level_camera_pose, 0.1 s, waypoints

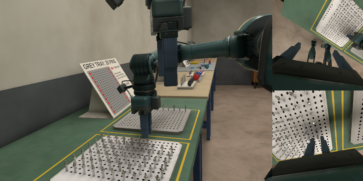R 16 256 627, 0 100 0, 36 0 93, 20. L 53 50 393, 0 100 0, 3 0 100, 110. Base. Camera 319, -1 19 98, 100 7 0
R504564407500600500536500593020 L513513348500600500503500600110 B500500500

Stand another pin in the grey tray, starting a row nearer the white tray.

R504567407500600500536500593020
